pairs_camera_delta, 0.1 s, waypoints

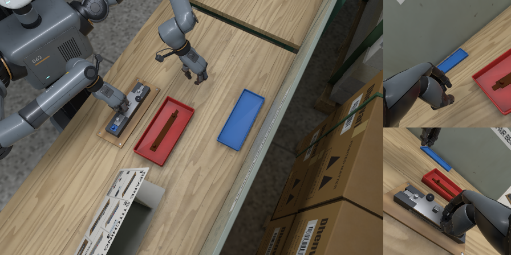R -282 -88 1168, -4 37 93, 88 46 -15, 15, tips 17 30 123, 25 62 125, 6 61 124, -14 43 56. L 7 -192 1170, -3 37 93, -88 -45 15, 17, tips 17 -30 124, 25 -63 124, 6 -64 125, -13 -40 67. Base. Camera 1140, 3 -37 -93

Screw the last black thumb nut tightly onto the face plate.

R: position x=+0 y=+0 z=+0 rotation rx=+0.0 ry=+0.1 rz=+0.1 grip=-15 thumb thumb_x=+2 thumb_y=+19 thumb_z=-6 index index_x=-1 index_y=-9 index_z=-3 middle middle_x=+0 middle_y=-8 middle_z=-4 ring ring_x=+0 ring_y=+0 ring_z=+0 | L: position x=+0 y=+0 z=+0 rotation rx=-0.1 ry=+0.2 rz=+0.0 grip=-1 thumb thumb_x=+1 thumb_y=+1 thumb_z=-1 index index_x=+0 index_y=-1 index_z=+0 middle middle_x=+0 middle_y=+0 middle_z=+0 ring ring_x=+0 ring_y=+0 ring_z=+0 | base forward=+0 left=+0 turn_left=+0.0
